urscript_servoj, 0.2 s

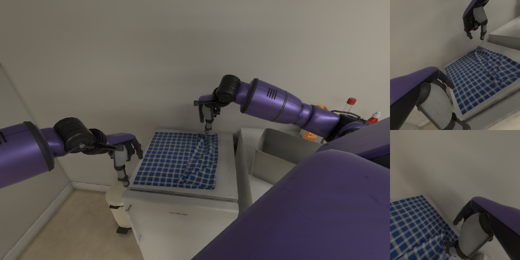R joints 34 69 -27 117 41 -80 59, 744 -622 180, 11 -2 -99, 91 -40 11, 43, tips 27 34 218, 27 130 220, 11 76 130, -17 70 116, -38 68 104. L joints 87 10 -95 87 -113 49 -137, 740 -187 114, -10 -11 -99, -71 70 -1, 96, tips 26 1 218, 26 -165 220, 11 -76 130, -17 -71 116, -37 -69 104. Torso joints 520. Head -38 34. Camera 113 -55 725, 65 -51 -57, -61 -79 1
servoj([0.6003, 1.2007, -0.4733, 2.0392, 0.7097, -1.3902, 1.0322]) # right
rq_move(190) # right
set_thumb([0.027, 0.034, 0.218]) # right
set_index([0.027, 0.130, 0.220]) # right
set_middle([0.011, 0.076, 0.130]) # right
set_ring([-0.017, 0.070, 0.116]) # right
set_little([-0.038, 0.068, 0.104]) # right
servoj([1.5165, 0.1790, -1.6558, 1.5164, -1.9682, 0.8608, -2.3935]) # left
rq_move(110) # left
set_thumb([0.026, 0.001, 0.218]) # left
set_index([0.026, -0.165, 0.220]) # left
set_middle([0.011, -0.076, 0.130]) # left
set_ring([-0.017, -0.071, 0.116]) # left
set_little([-0.037, -0.069, 0.104]) # left
set_torso([0.520])
set_head([-0.6614, 0.5930])

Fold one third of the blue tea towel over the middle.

servoj([0.6520, 1.1245, -0.5106, 1.9643, 0.6419, -1.4805, 1.0565]) # right
rq_move(200) # right
set_thumb([0.027, 0.039, 0.218]) # right
set_index([0.027, 0.125, 0.219]) # right
set_little([-0.037, 0.068, 0.104]) # right
servoj([1.5168, 0.1777, -1.6556, 1.5136, -1.9635, 0.8619, -2.3977]) # left
set_index([0.026, -0.164, 0.220]) # left
set_ring([-0.017, -0.071, 0.115]) # left
set_head([-0.6611, 0.5900])
